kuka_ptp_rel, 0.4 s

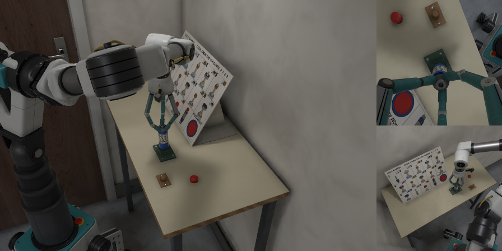R joints 39 125 -42 131 -69 70 106, 266 -416 120, 0 0 -100, 3 100 0, 15, tips 0 -12 198, 16 4 199, -8 11 198. Torso joints 302. Base. Camera -523 -985 875, 68 40 -61, 51 -86 0

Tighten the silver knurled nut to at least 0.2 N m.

PTP_REL {A1 -0.86, A2 1.31, A3 -0.14, A4 -0.05, A5 0.98, A6 -1.43, A7 11.32}
GRIP(12.4)
SET_thumb({thumb_x 0.0, thumb_y 2.0, thumb_z -2.0})
SET_index({index_x -2.6, index_y -1.8, index_z -1.9})
SET_middle({middle_x 2.4, middle_y -1.9, middle_z -2.1})
SET_torso({t1 -0.9})
